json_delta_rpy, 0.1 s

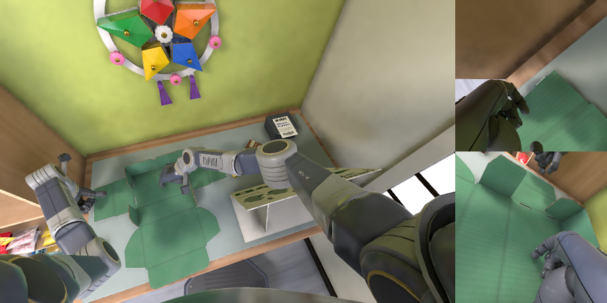R 448 179 865, 0 1 -100, 11 99 1, 49, tips 16 4 124, 15 92 126, 6 44 74, -10 40 66, -21 39 59. L 409 450 888, 9 -57 -82, 12 -81 57, 26, tips 16 -16 107, 17 -70 106, 6 -44 74, -10 -40 66, -21 -39 60. Base. Head -6 57. Camera 97 -10 1638, 54 -5 -84, -10 -99 0

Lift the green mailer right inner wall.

{"right": {"grip": 0.52}, "left": {"position": {"x": -0.9, "y": 5.7, "z": -3.7}, "rotation": {"roll": 1.9, "pitch": 0.4, "yaw": 0.2}, "grip": 0.31, "index": {"index_x": 0.6, "index_y": -1.0, "index_z": 0.6}}}
